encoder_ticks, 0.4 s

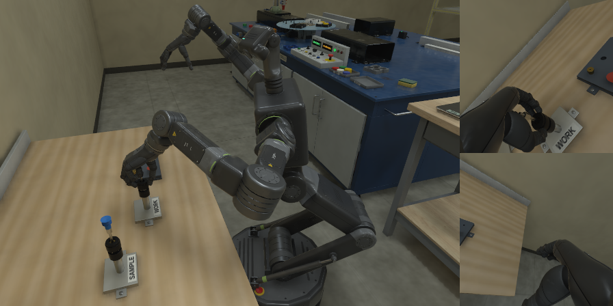R joints 133 51 -74 105 -88 104 -126, 450 -221 1154, 0 0 -100, 100 0 0, 96, tips 15 -12 123, 21 106 124, 4 106 125, -13 107 122, -28 104 102. L joints 145 79 -115 122 80 -77 47, 455 352 974, 0 0 -100, -100 -8 0, 27, tips 16 -27 124, 23 -69 125, 6 -68 124, -10 -42 56, -22 -41 51. Torso joints 180. Camera 147 1084 1525, 6 -85 -52, -100 -6 -1
3564,2625,1210,3245,1043,3230,619,96,15,-12,123,21,106,124,4,106,125,-13,107,122,-28,104,102,3695,2951,738,3434,2958,1175,2585,27,16,-27,124,23,-69,125,6,-68,124,-10,-42,56,-22,-41,51,180

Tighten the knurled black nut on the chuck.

3563,2625,1209,3245,1042,3229,619,96,15,-12,123,21,106,124,4,106,125,-13,107,122,-28,104,102,3620,2966,782,3260,3316,1265,1852,12,16,-37,122,23,-64,124,6,-65,123,-11,-42,56,-21,-41,52,180
